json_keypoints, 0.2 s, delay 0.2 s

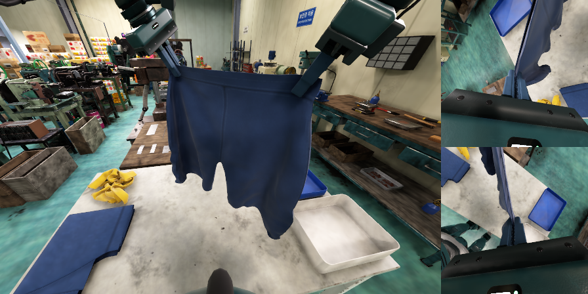R 399 -147 591, 43 22 -87, 79 -55 26, 3. L 589 123 596, 35 -37 -86, -71 50 -50, 3. Base. Head 0 34. Camera 118 0 649, 83 0 -56, 0 -100 0
{"right": {"points": [346.5, -172.6, 696.0, 389.4, -140.2, 588.1, 407.9, -153.1, 594.1]}, "left": {"points": [547.1, 166.8, 699.3, 580.9, 128.7, 590.0, 597.5, 117.1, 601.7]}, "base": [0.0, 0.0, 0.000], "head": [-0.002, 0.592]}

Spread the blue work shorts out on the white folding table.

{"right": {"points": [346.3, -172.4, 696.1, 390.3, -140.9, 588.6, 406.5, -152.1, 593.8]}, "left": {"points": [546.8, 167.0, 699.4, 581.8, 128.1, 590.9, 596.1, 118.1, 601.0]}, "base": [-0.1, -0.2, 0.000], "head": [0.000, 0.591]}
